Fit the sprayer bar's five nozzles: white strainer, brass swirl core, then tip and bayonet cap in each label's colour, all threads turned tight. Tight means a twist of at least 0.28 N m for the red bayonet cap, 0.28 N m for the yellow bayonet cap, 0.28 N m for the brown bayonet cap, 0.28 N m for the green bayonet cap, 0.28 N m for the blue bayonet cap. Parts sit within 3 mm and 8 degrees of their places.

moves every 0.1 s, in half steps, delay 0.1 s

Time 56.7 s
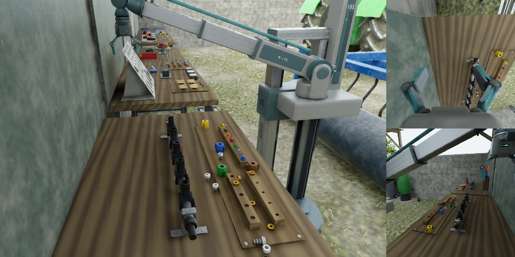C525 R419556575500600500599500516096e443507576

hold
R512500489
R531500471500498500500
R558504447
R581506427500496500460
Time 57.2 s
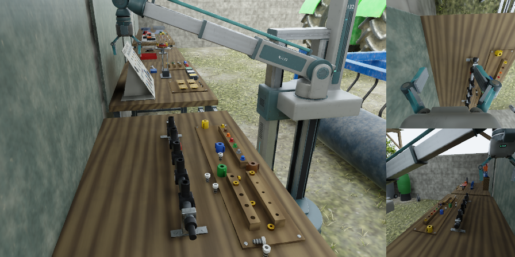C525 R423556572500600500599500517096e447507572

R597512416500494500460
R603516407500492500460
R608520406500492500460
R606524404500492500466
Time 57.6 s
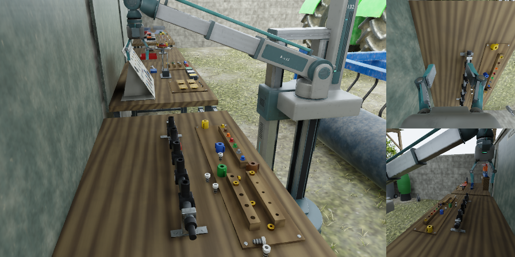C525 R440558557500600500598500521053e463510559

R606526404500492500500
R605530405499490498500
R605532405499490498500
R606536407499490498500
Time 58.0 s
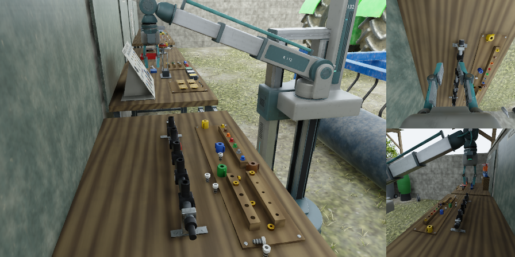C525 R457563541500600500597500526033e480515546

R606540407500490500500
R604544408500490500500
R602546408500490500500
R600550409499490498500
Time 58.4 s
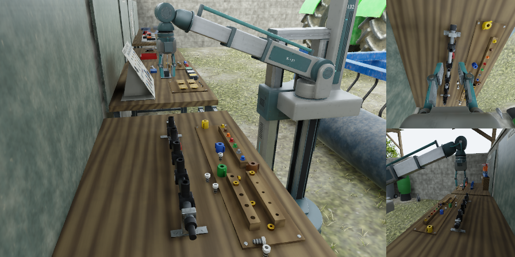C525 R474570526500600501595500531033e497521532

R601554411499488498500
R599558412499488498500
R598562413500488500500
R596566414498490501500
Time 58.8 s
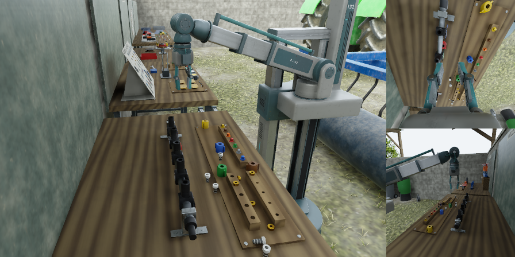C525 R491579511500600501593500538033e513530520

R593572416498490501500
R592576419499490498500
R587584422499490498500
R584590425499492498500
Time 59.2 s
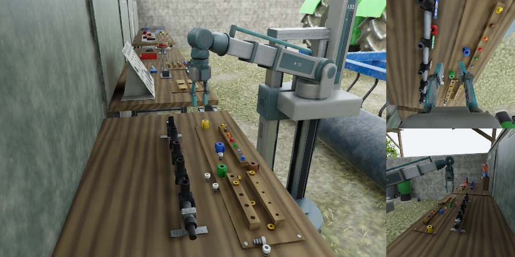C525 R506592497500600500590500543033e527541509

R577600432500492500500
R572608438500492500500
R560616449500492500500
R545618459497494499500
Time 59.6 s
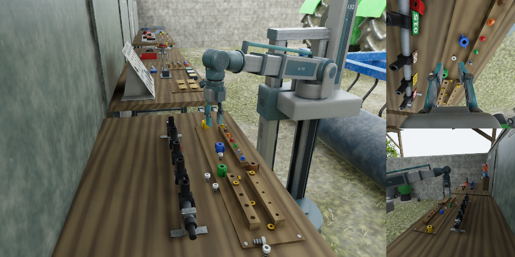C525 R518609486500600501588500547033e538556500

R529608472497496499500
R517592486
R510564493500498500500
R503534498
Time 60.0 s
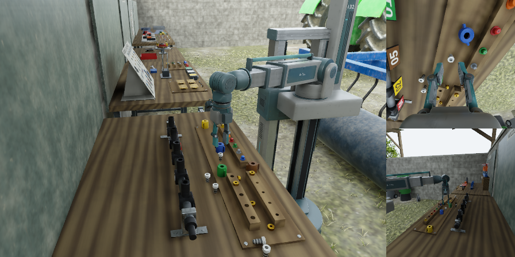C525 R522625483500600500587500549033e542570498

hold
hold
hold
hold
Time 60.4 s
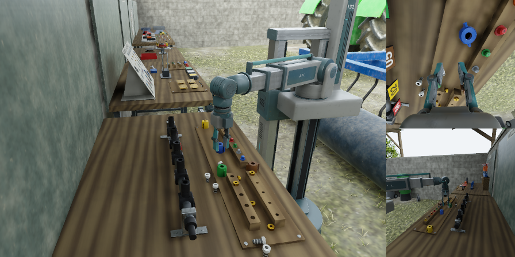C525 R522627482500600500587500549033e542571498

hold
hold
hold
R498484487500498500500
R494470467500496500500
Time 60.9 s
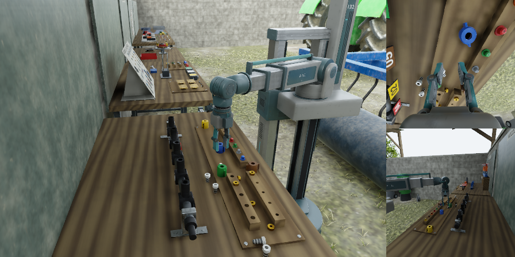C525 R522627482500600500587500549033e542571498

R488464433500494500500
R483470402500492500500
R479484378500488500500
R477496365500486500500
